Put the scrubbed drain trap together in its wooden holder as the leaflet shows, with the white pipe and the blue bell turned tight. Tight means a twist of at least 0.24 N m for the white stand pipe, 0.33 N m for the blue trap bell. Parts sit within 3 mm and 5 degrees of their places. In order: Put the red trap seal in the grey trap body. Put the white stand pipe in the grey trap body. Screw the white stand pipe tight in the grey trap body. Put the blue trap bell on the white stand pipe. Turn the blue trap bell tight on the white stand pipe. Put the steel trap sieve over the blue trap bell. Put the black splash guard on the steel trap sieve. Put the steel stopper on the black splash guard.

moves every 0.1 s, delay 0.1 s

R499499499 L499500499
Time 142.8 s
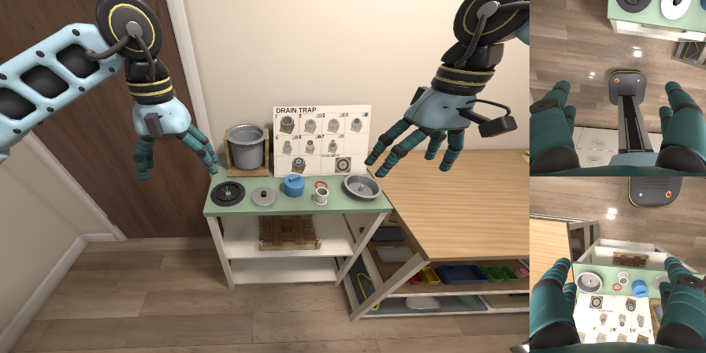C541 R571556323500600500401500486112t519434631i519566631m481566631r481434631e606507255 L459560326500600500599500514112t519566631i519434631m481434631r481566631e406536280 E492541

B503501503
B510503510
B520505521
L497501502 B530508532
R497501503 B539511541
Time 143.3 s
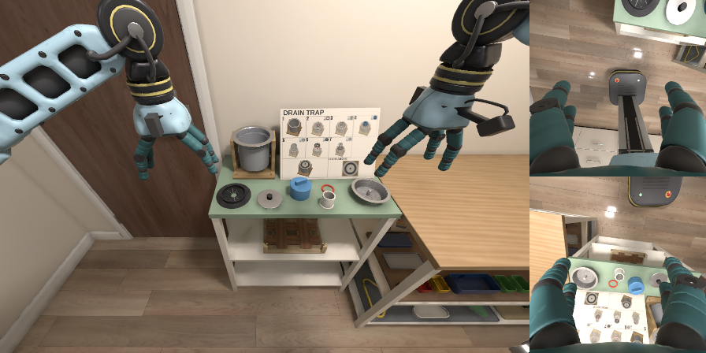C541 R571555324500600500401500486112t519434631i519566631m481566631r481434631e606507255 L459560326499600500599501514112t519566631i519434631m481434631r481566631e407536281 E492541

B546513548
B551515553
R499499498 B554516556
B554516556
L499499497 B552516555
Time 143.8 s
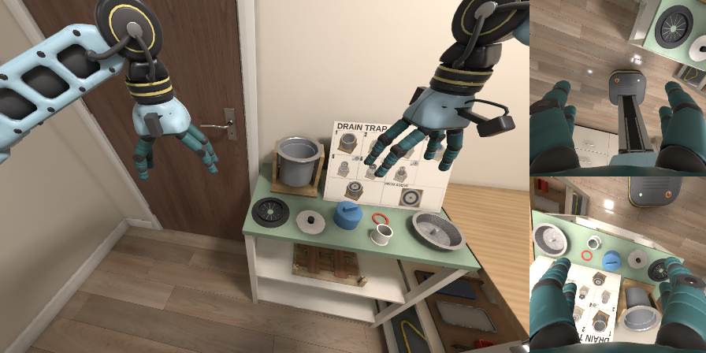C541 R571556324500600500401500486112t519434631i519566631m481566631r481434631e607507250 L459560326500600500599500514112t519566631i519434631m481434631r481566631e409536279 E492541

B549515552
B544513546
B537510538
B528508529
B518505519
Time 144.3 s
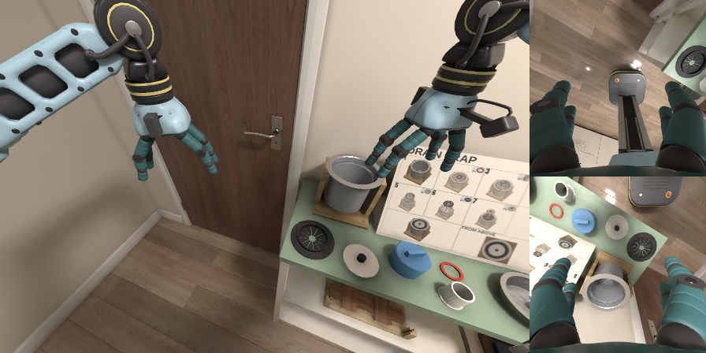C541 R571556323500600499401500486112t519434631i519566631m481566631r481434631e608507251 L459560325500600500599500514112t519566631i519434631m481434631r481566631e408536278 E492541

hold
hold
hold
hold
hold
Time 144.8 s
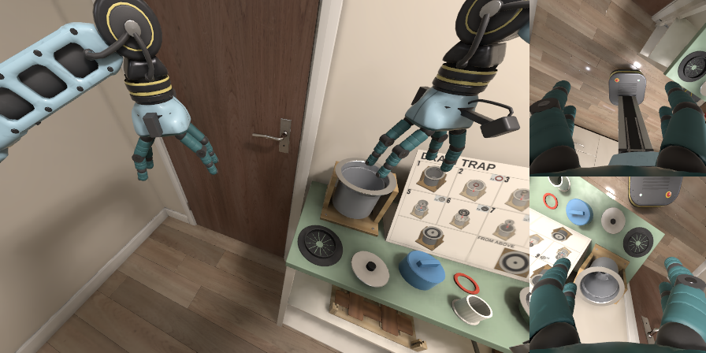C541 R571555323500600500401500486112t519434631i519566631m481566631r481434631e606507256 L459560325499600500599500514112t519566631i519434631m481434631r481566631e406536280 E492541

hold
hold
hold
hold
hold
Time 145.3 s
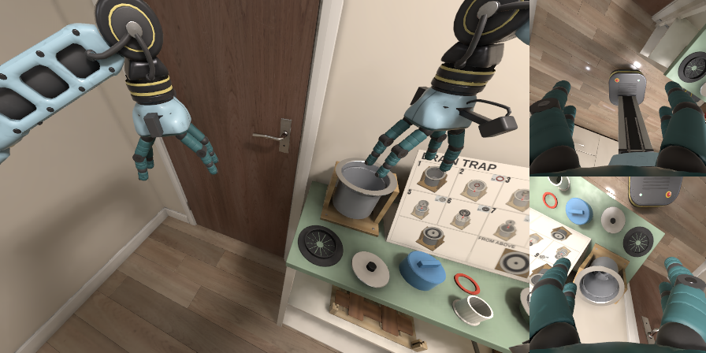C541 R571556323500600500401500486112t519434631i519566631m481566631r481434631e606507255 L459560325500600500599500514112t519566631i519434631m481434631r481566631e406536280 E492541

hold
hold
E492500
E469500
E435500
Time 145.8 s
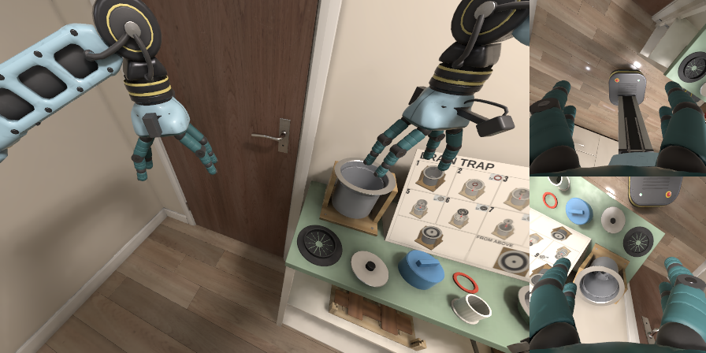C541 R570556324500600500401500484112t519434631i519566631m481566631r481434631e606507257 L458560325500600500599500515112t519566631i519434631m481434631r481566631e406536278 E491541

E401501
E378501
E369501
E378501
E403501
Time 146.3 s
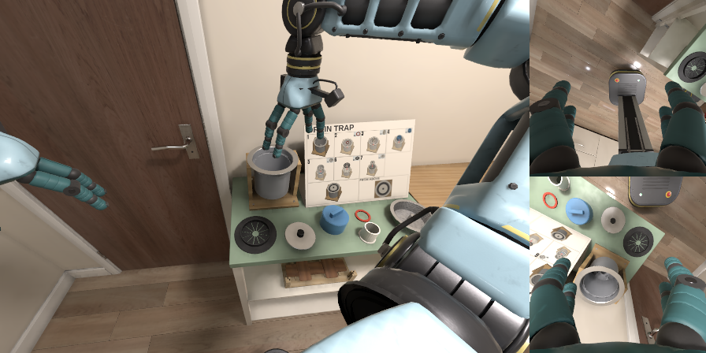C541 R511556346500600500423500436112t519434631i519566631m481566631r481434631e576507306 L415560289500600500577500564112t519566631i519434631m481434631r481566631e394536222 E460541

E440501
hold
hold
hold
hold
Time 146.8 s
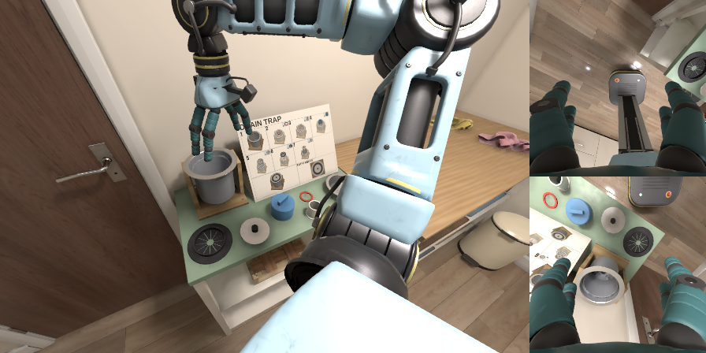C541 R479555344500600500444500417112t519434631i519566631m481566631r481434631e553507323 L402560263500600500557500582112t519566631i519434631m481434631r481566631e400536193 E445541

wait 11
R508502502500496500500
R516507507500492500500
R529518515500485500500
R538530521500478500500
R544540524501471500500
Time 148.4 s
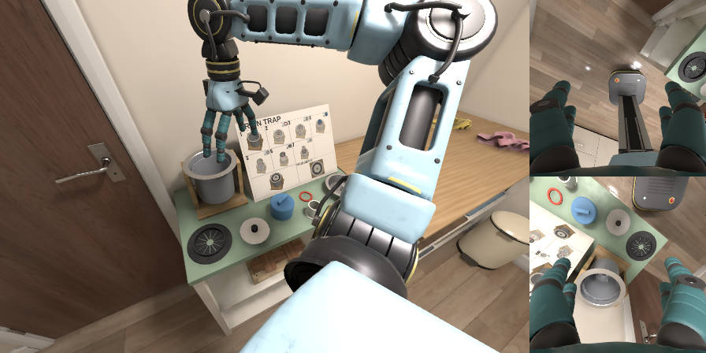C541 R485559347500600500453500412112t519434631i519566631m481566631r481434631e557510325 L402560263500600500557500582112t519566631i519434631m481434631r481566631e400536193 E444541

R546545524501467500500t500506500i500494500m500494500r500506500
R545547523501464499500t500512500i500488500m500488500r500512500e534551506
R543546521501462499500t500512500e530532494
R541545520501461498500t500511500i500489500m500489500r500511500
R541544519501461498500t500511500i500489500m500489500r500511500
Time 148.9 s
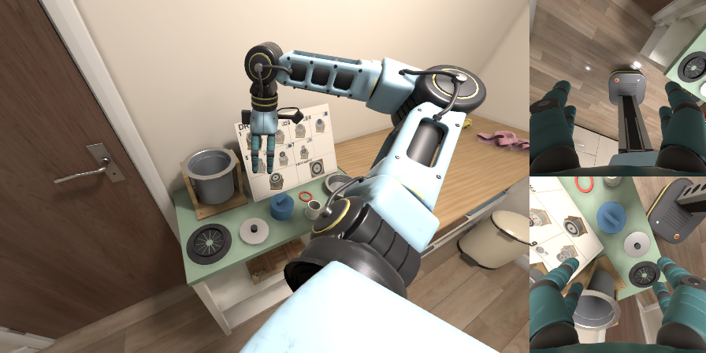C541 R503578358499600500501500400093t519446631i519555631m481555631r481445631e573531329 L402560263500600500557500582112t519566631i519434631m481434631r481566631e400536192 E444541

R542544519501462499500t500511495i500489498m500489498r500511498
R542544520501462499500t500511490i500489493m500489493r500511493
R542543520501462499500t500516483i500488487m500488487r500512487
R540543519501462499500t500511490i500487489m500487489r500512489
R539544519501463500500t500505500i500488498m500488498r500511498
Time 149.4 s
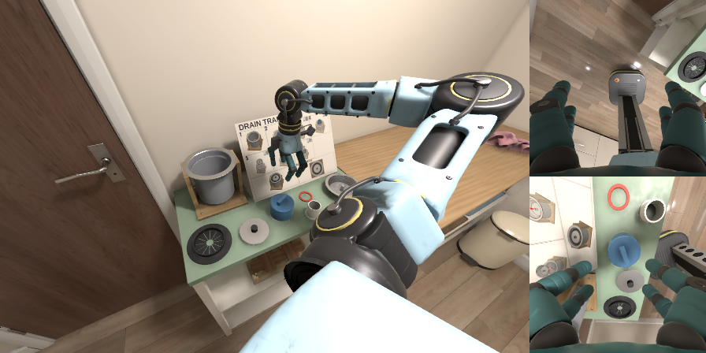C541 R520597367499600499555500416057t519466619i519539624m481538624r481462624e580531322 L402560263500600500557500582112t519566631i519434631m481434631r481566631e400536193 E444541

R539547519502463500500t500501498i500497495m500497495r500503495
R539551520502465500500t500502495i500498494m500498494r500503494
R538554520502467499500i500500494m500500494r500500494
R534556519501474499500t500500499i500500498m500500498r500500498
R530555517501481499500t500508497i500488496m500489496r500512496
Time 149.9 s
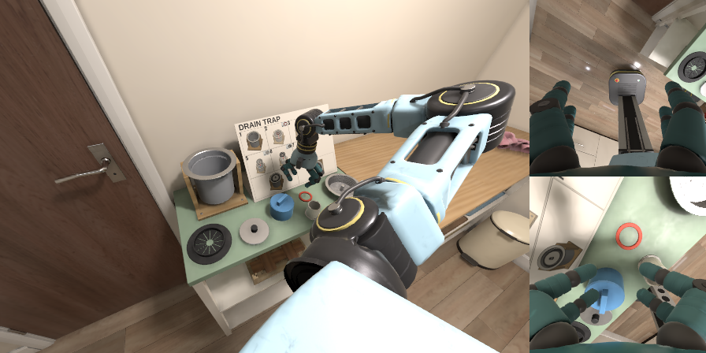C541 R534616375499600499587501450045t519470614i519531616m481531616r481469616e582534321 L402560263500600500557500582112t519566631i519434631m481434631r481566631e400536193 E444541

R521546511501489500500t500501500i500500499m500500499r500501499
R514534506t500505498i500494498m500494498r500506498
R507519502t500496501i500503499m500503499r500497499
Ri500502499
Rr500497499
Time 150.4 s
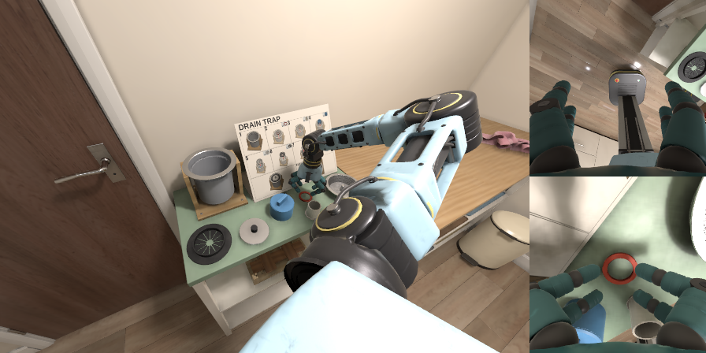C541 R542635379499600499594501467036t519474613i519526614m481527614r481474614e579539326 L401560263500600500557500582112t519566631i519434631m481434631r481566631e400536192 E444541

hold
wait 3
R500498498
hold
hold
hold
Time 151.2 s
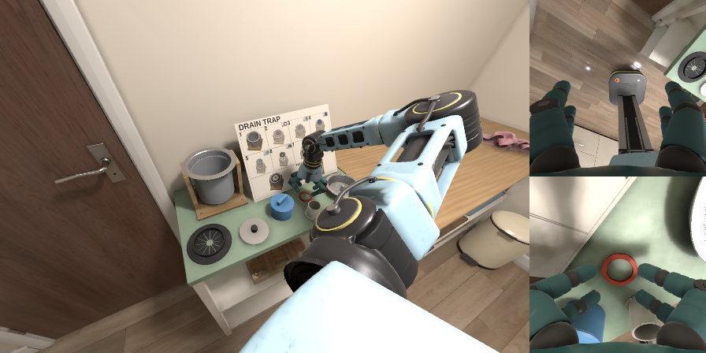C541 R542635380499600500594501466042t519471614i519529614m481529614r481471613e579539326 L402560263500600500557500582112t519566631i519434631m481434631r481566631e400536192 E444541

R501506497
R501513495
R501519494
R500520496
R501519497
R501517499
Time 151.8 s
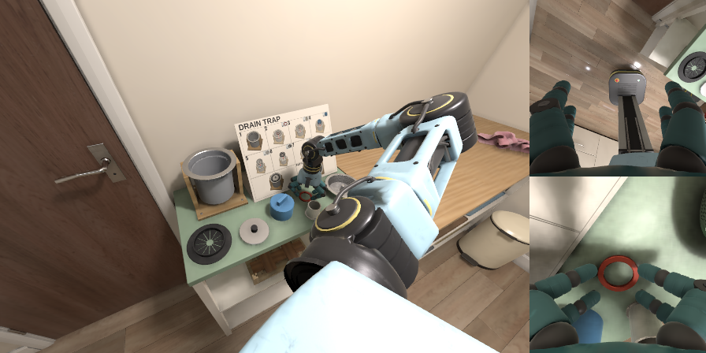C541 R542641378499600500594500466042t519471614i519529614m481529614r481471613e578541328 L401560263500600500557500582112t519566631i519434631m481434631r481566631e400536192 E444541

R501511499
R501508499t500503497i500497497m500497497r500503497
R501508499500499500500
Rt500501500m500497497
Rt500498502i500501501m500497498r500503498
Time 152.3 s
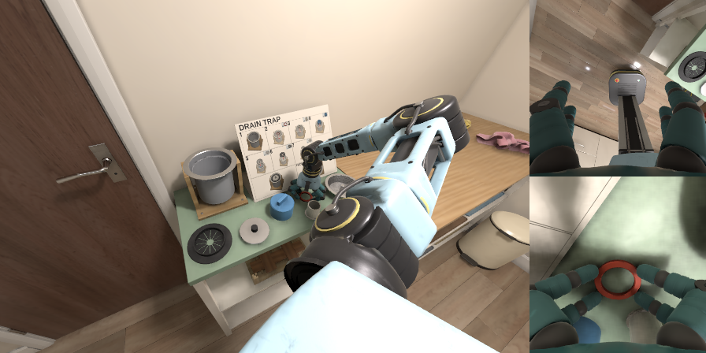C541 R543644379500600501594501467038t519473611i519527611m481527611r481473611e578542330 L401560263500600500557500582112t519566631i519434631m481434631r481566631e400536194 E444541

Rt500501500i500499500m500499500r500501500
Rt500503499i500496499m500497499r500504499
Rt500504498i500495498m500496499r500505498
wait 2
R501500499499500500500r500503499
R501496498e503503498
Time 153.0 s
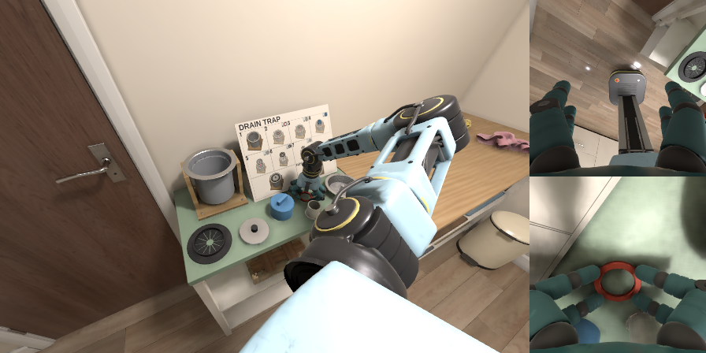C541 R543644379500600501594501467035t519474610i519525610m481524609r481476609e578542329 L401560263500600500557500582112t519566631i519434631m481434631r481566631e400536193 E444541

R501492498e504500496
R500487498
R500478498t500503498i500495497m500496498r500503498
R500470498t500504498i500494497r500504498
R500465498
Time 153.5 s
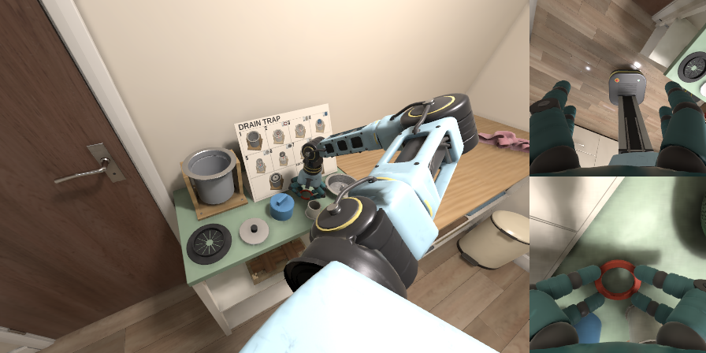C541 R543639378500600500594501467033t519475610i519525610m481523609r481477609e579541327 L401560263500600500557500582112t519566631i519434631m481434631r481566631e400536192 E444541

R499466499
R499476499i500494497m500495497r500504498
hold
Ri500495498m500496498r500503499
Rt500502499i500496498m500498499r500502499
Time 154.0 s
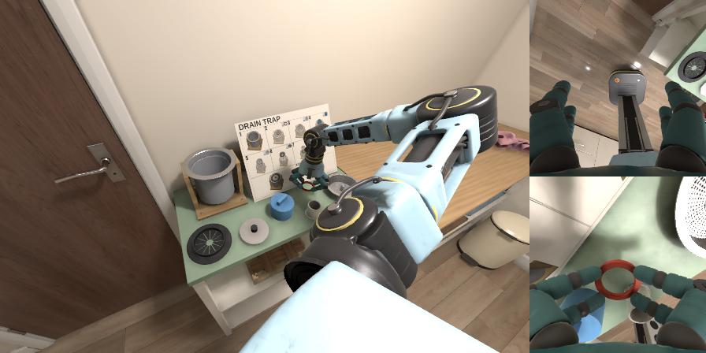C541 R542629378500600500594501467032t519476609i519524609m481523609r481477609e581536323 L401560263500600500557500582112t519566631i519434631m481434631r481566631e400536193 E444541

R501499499
hold
R500494499
R498485498500501500500
R493473498500502500500
R485461497500504500500
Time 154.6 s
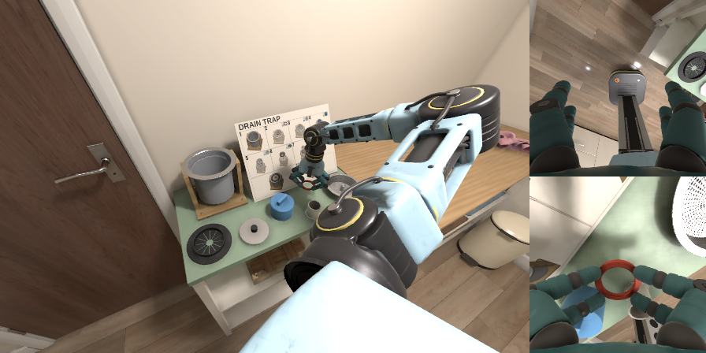C541 R542626378500600500594500466032t519475609i519524609m481523609r481477609e581536322 L401560263500600500557500582112t519566631i519434631m481434631r481566631e400536192 E444541

R474455495500505500500
R464454494500506500500t500503499m500497499r500503499
R454458493500506500500i500495498e493506511
R446463492500507500500t500504498m500496498r500504498e488515520
R440469491500507500500
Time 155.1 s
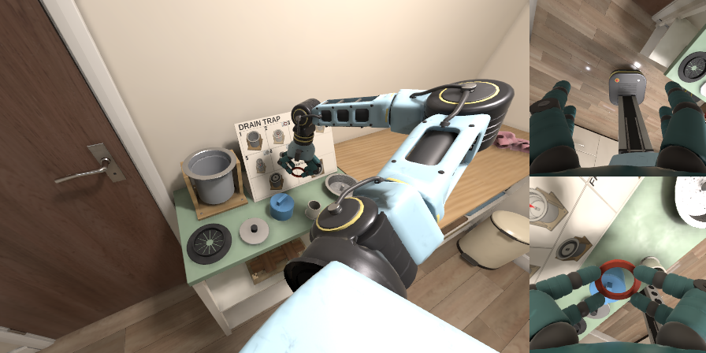C541 R529608377500600501591500459032t519475609i519524609m481523609r481477609e581534322 L401560263500600500557500582112t519566631i519434631m481434631r481566631e400536193 E444541

R438474490499507500500
R436478489500508500500i500494497
R434481489500508501500
R433484489500507501500
R433486489500507501500
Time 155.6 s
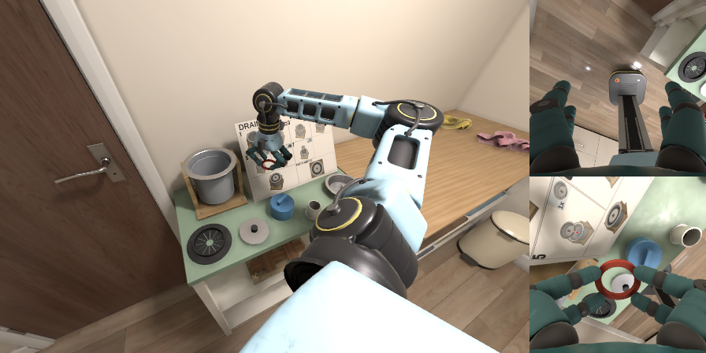C541 R502598373500600501586500450033t519475609i519524609m481523609r481477609e571546335 L402560263500600500557501582112t519566631i519434631m481434631r481566631e400536193 E444541

R435489489500506501500
R436493489500505501500e435538520
R445498490500503500500e446518513
R458503491e460507508
R474505494e476503504
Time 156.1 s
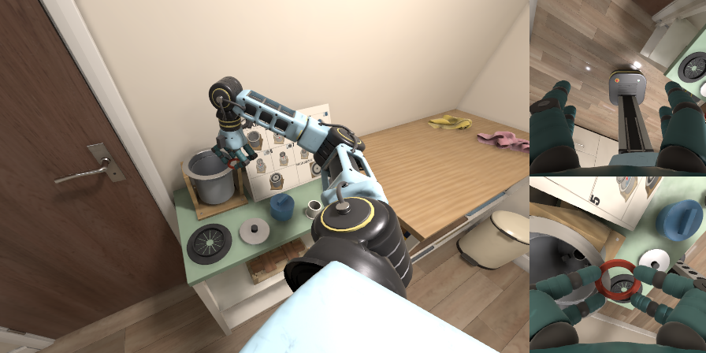C541 R477595369500600499582500443032t519476609i519524609m481523609r481477609e547565346 L402560263500600500557501582112t519566631i519434631m481434631r481566631e400536192 E444541

R487504496
Rt500503499i500496498m500498499r500502500
hold
hold
hold
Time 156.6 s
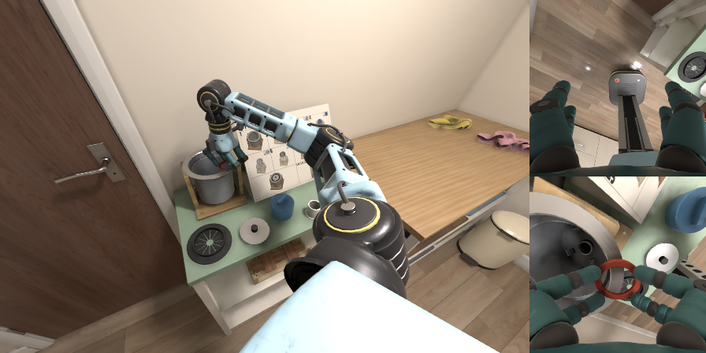C541 R472596368500600500582500443032t519475609i519524609m481523609r481477609e541566347 L402560263500600500557500582112t519566631i519434631m481434631r481566631e400535192 E444541

R500503498
R500507498
R501510498
R501510498
R500507498
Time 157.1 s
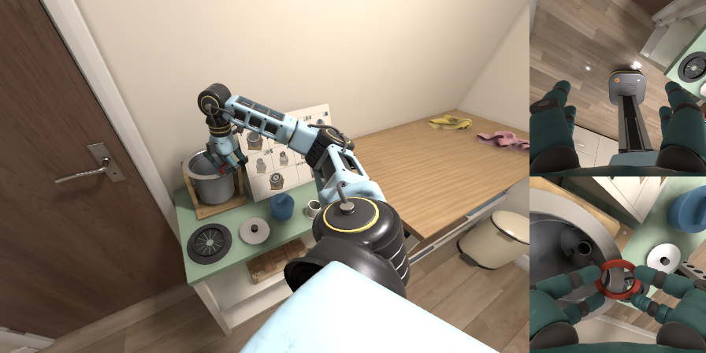C541 R472599368500600500582500443033t519475609i519524609m481523609r481477609e542566347 L402560263500600500557500582112t519566631i519434631m481434631r481566631e400536192 E444541

Rt500502499i500497498m500498499r500502499
Rt500501500i500499500m500499500r500501500
Rt500499501i500501501m500501500r500499500
Rt500498502i500502502m500502501r500497501
Rt500497503i500503503m500503502r500496502
Rt500491507i500507507m500507506r500492506
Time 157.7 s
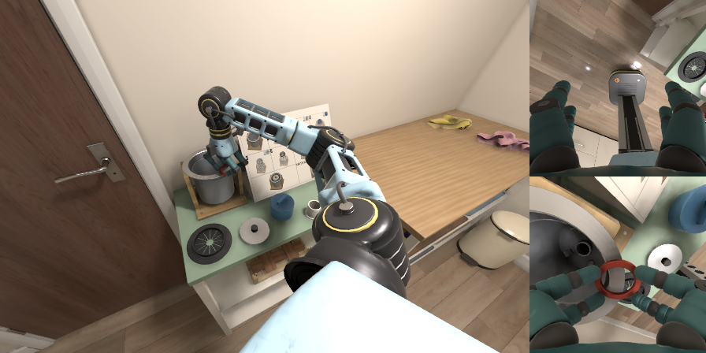C541 R471600368500600500582500443034t519475610i519525609m481524609r481476610e542567347 L402560263500600500557500582112t519566631i519434631m481434631r481566631e400536193 E444541

Rt500491507i500508507r500494505
Rt500492506i500508506
Rt500499500i500502501
R501495499t500503498i500499499
R501492499t500504497m500501500
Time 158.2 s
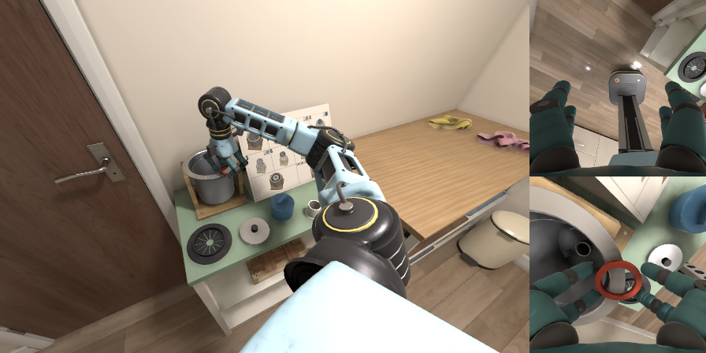C541 R471600368500600500582500443052t519465618i519533617m481530615r481469615e542567346 L402560263500600500557500582112t519566631i519434631m481434631r481566631e400536192 E444541

R500489499
R500490499
hold
R500496498
hold
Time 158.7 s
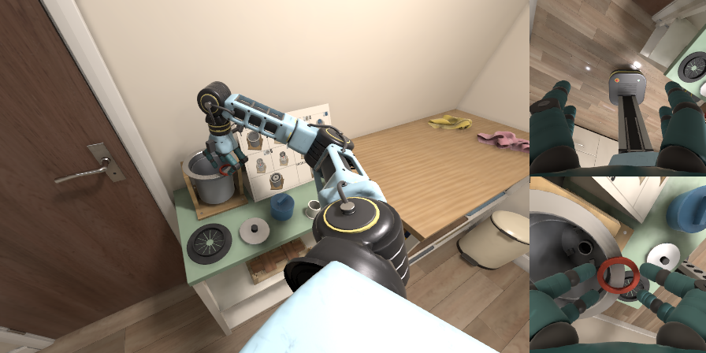C541 R471597368500600500582500443046t519469615i519531615m481531615r481469615e541566347 L402560263500600500557500582112t519566631i519434631m481434631r481566631e400535192 E444541

hold
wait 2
Rt500495505i500504505m500505505r500495505
Rt500484513i500516513m500516513r500484513
Rt500473515i500527515m500527515r500472515
Rt500474511i500529511m500528511r500471511
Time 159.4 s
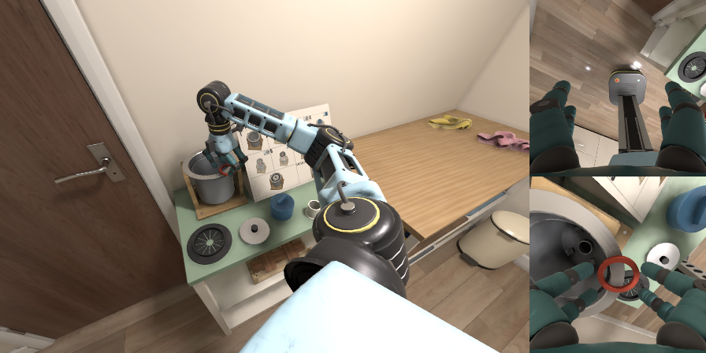C541 R471597368500600500582500443057t519463621i519536620m481536620r481464620e541566347 L402560263500600500557500582112t519566631i519434631m481434631r481566631e400536192 E444541

Ri500518506m500518506r500482506
Rt500490500i500512501m500512501r500489501
Rt500495500i500505500r500495500
Rm500503500
R501499499t500506500i500494500m500493500r500506500
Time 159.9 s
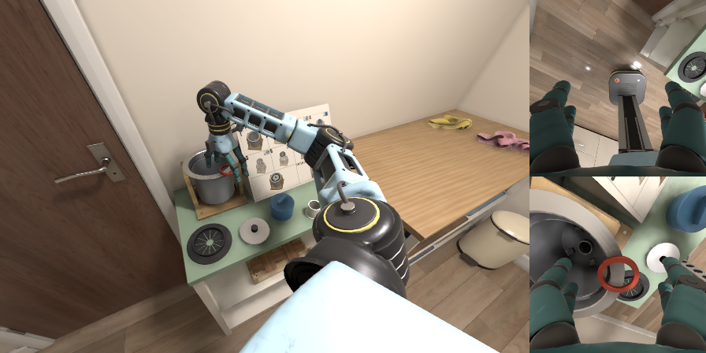C541 R471597368500600500582500443112t519436631i519564631m481564631r481436631e541566347 L402560263500600500557500582112t519566631i519434631m481434631r481566631e400536192 E444541

Rt500512500i500488500m500487500r500512500
R502499500t500512500i500488500m500488500r500512500
Rt500511500i500489500m500489500r500511500
Rt500511500i500489500m500489500r500511500
Rt500511500i500489500m500488500r500511500
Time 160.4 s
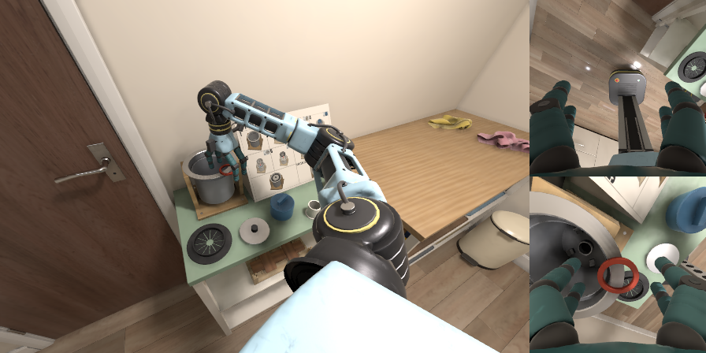C541 R472597368500600500582500443088t519448631i519552631m481552631r481448631e541566347 L402560263500600500557500582112t519566631i519434631m481434631r481566631e400536192 E444541

Rt500511500i500489500m500489500r500511500
Rt500511500i500489500m500489500r500511500
Rt500511500i500489500m500488500r500511500
Rt500501500i500498500m500497500r500502500
Rt500502500i500498500m500498500r500502500
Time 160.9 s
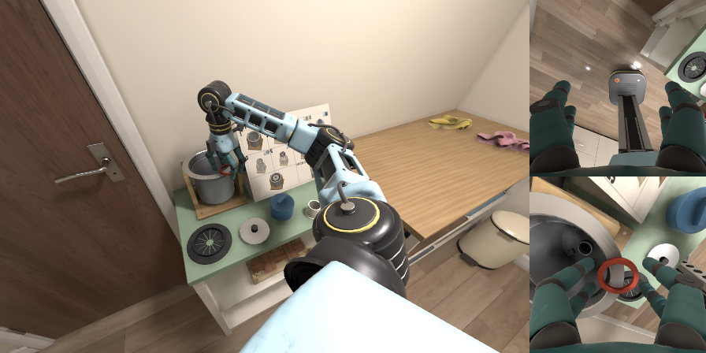C541 R472597369500600500582500443058t519464631i519538631m481537631r481462631e541566347 L402560263500600500557500582112t519566631i519434631m481434631r481566631e400536192 E444541

Rt500505500i500495500m500495500r500505500
Rt500505500i500495500m500495500r500505500
Rt500505500i500495500m500495500r500505500
Rt500505500i500495500m500495500r500505500
Rt500505500i500495500m500495500r500505500
Rt500506500i500494500m500494500r500506500
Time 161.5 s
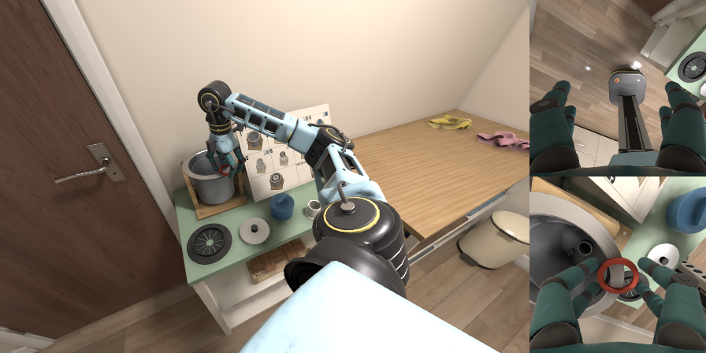C541 R472597368500600500582500443045t519470631i519532632m481531631r481468632e541566347 L402560263500600500557500582112t519566631i519434631m481434631r481566631e400536192 E444541

Rt500501500i500494500m500499500r500506500
Ri500494500r500506500
Rt500504499i500495499m500494499r500505499
Rt500509498i500490497m500488497r500509497
Rt500510497i500488496m500485496r500512496
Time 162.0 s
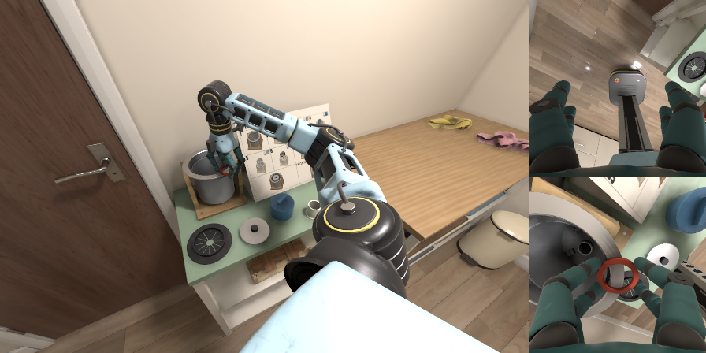C541 R472597369500600500582500443038t519473631i519527632m481528632r481473632e541566347 L402560263500600500557500582112t519566631i519434631m481434631r481566631e400536192 E444541

Ri500488496
Ri500488497m500487497
R499497499501499500500
R495491501502498500500e491495502
R489486506503495499500e484491503
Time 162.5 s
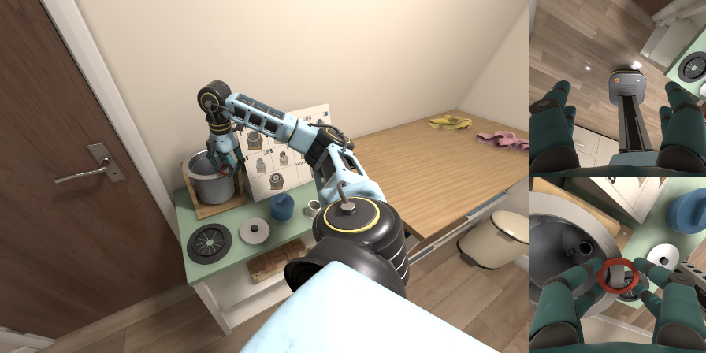C541 R472596369500600500583500444036t519475631i519527631m481527631r481474631e541566347 L402560263500600500557500582112t519566631i519434631m481434631r481566631e400536192 E444541

R481485512504492498500e474487504
R474489517505490497500e469485503
R470496519506488497500e464488502
R469504519506488497500e464492500
R472512517506488498500
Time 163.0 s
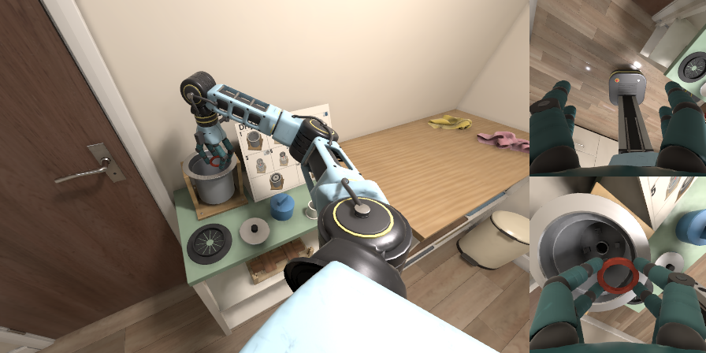C541 R462593375503600506589500455036t519475631i519527631m481527631r481474631e531561348 L402560263500600500557501582112t519566631i519434631m481434631r481566631e400535192 E444541

R478520513506490498500
R486529507505492499500
R494537503504495500500
R499543500
R501546500
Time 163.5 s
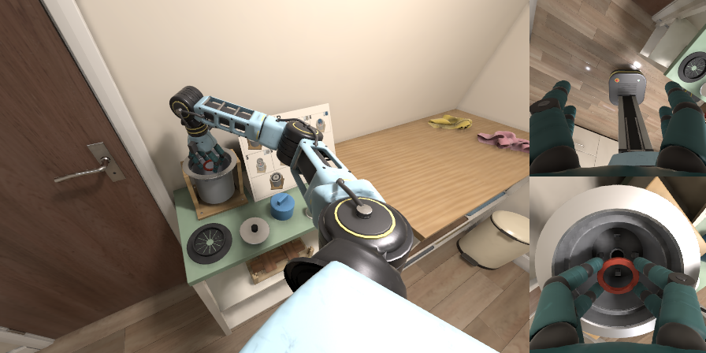C541 R455603380505599513594500466036t519475631i519527631m481527631r481474631e523562347 L402559263500600500557500582112t519566631i519434631m481434631r481566631e400535193 E444541

R501547499
R500544499
R500537499
R500527499
R501515499
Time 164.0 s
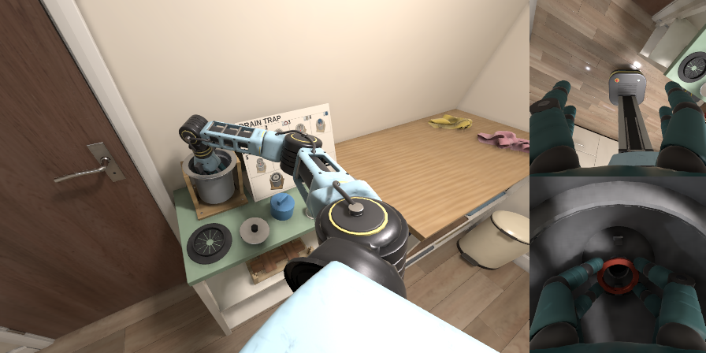C541 R455621380505599513594500466036t519475631i519527631m481527631r481474631e525568346 L402559263500600500557500582112t519566631i519434631m481434631r481566631e400535192 E444541

hold
hold
hold
R500502498
R500506498
R500509498
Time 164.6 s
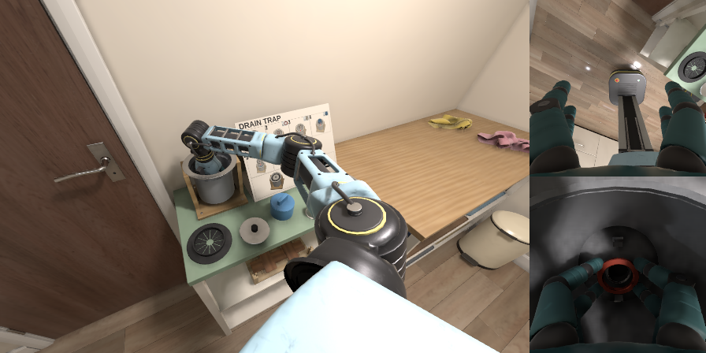C541 R455625380504599513594501466036t519475630i519527631m481527631r481474631e525570346 L402559263500600500557500582112t519566631i519434631m481434631r481566631e400535193 E444541

R501509498
R501509498
R501508498
R500506499
hold
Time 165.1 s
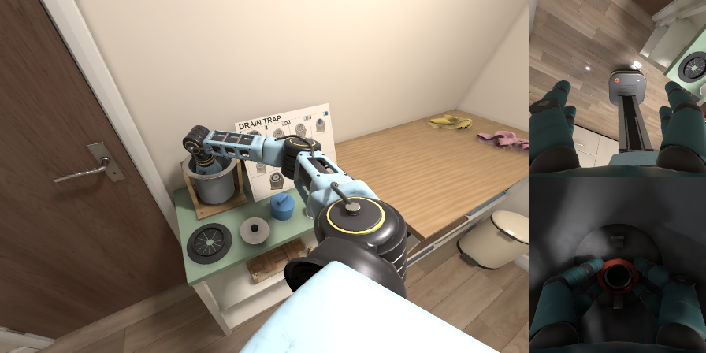C541 R455629380504599513594501466036t519475630i519527631m481527631r481474631e525571346 L402559263500600500557500582112t519566631i519434631m481434631r481566631e400535193 E444541

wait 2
Rt499505499i500491498m500490498r500508498
Rt500502500i500497500m500497500r500503500
Rt500499500i500501500m500501500r500499500
Rt500497500i500503500m500503500r500497500
Rt500496500i500504500m500504500r500496500
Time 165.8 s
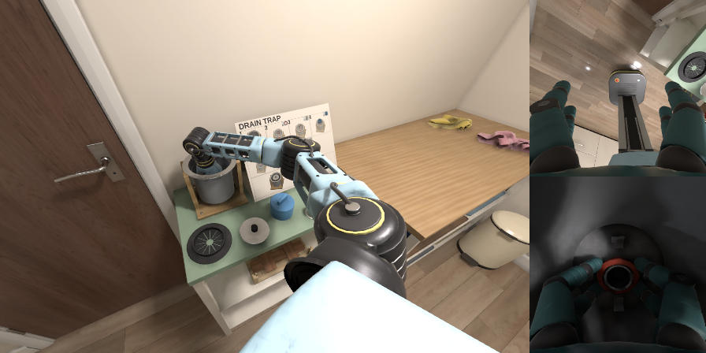C541 R455630380504599514594501466038t519474631i519528631m481529631r481473631e524572346 L402559263500600500557500582112t519566631i519434631m481434631r481566631e400535193 E444541

hold
hold
Ri500501500m500502500r500497500
R500499499m500502500r500496500
R500494498
R500489498500500500500m500502500
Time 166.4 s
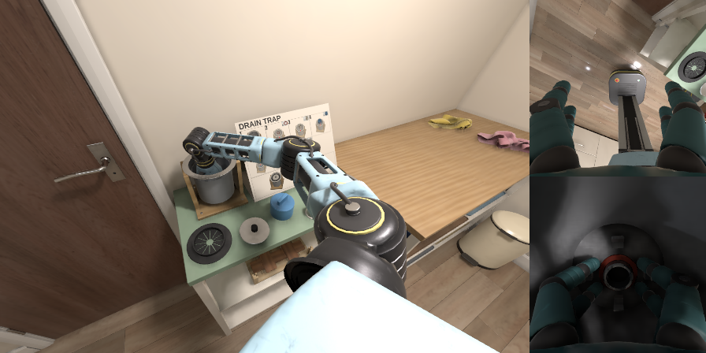C541 R455630380504599514594500466045t519470631i519531631m481531631r481471631e524572346 L402559263500600500557500582112t519566631i519434631m481434631r481566631e400535193 E444541

R500486498m500503500r500496500
R500487498r500496499
R500491497r500496499
hold
R499496497
